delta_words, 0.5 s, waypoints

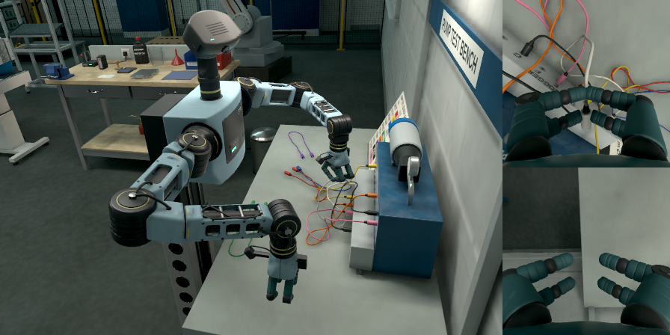R 33 733 661, 0 100 0, 27 0 96, 29, tips 19 -22 109, 19 23 109, -19 23 109, -19 -23 109. L 260 769 1199, -1 100 -1, -49 0 87, 0, tips 19 4 108, 19 -5 107, -19 -12 108, -19 12 108. Base. Camera 917, -3 50 87, 100 6 0

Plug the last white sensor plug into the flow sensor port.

R open 1t500500499i500500500m500500500r500500500 L right 12 up 2 away 9 cw 40t500488489i500518482m500520481r500480481
